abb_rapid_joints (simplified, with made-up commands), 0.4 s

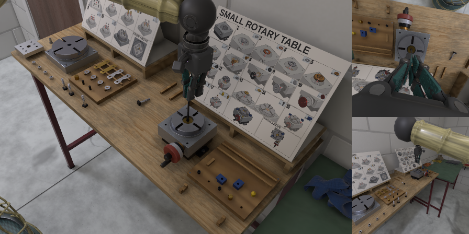R joints 107 -18 -77 94 -107 82 120, 727 -542 1061, -1 0 -100, 22 97 0, 5. Torso joints 656. Base. Camera 181 -946 1650, 53 45 -71, 65 -76 0
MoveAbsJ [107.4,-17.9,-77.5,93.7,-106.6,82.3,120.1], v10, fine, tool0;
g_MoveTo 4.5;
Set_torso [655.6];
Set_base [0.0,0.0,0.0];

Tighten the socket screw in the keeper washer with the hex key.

MoveAbsJ [106.6,-17.6,-78.4,93.8,-105.5,83.1,133.9], v20, fine, tool0;
g_MoveTo 0.0;
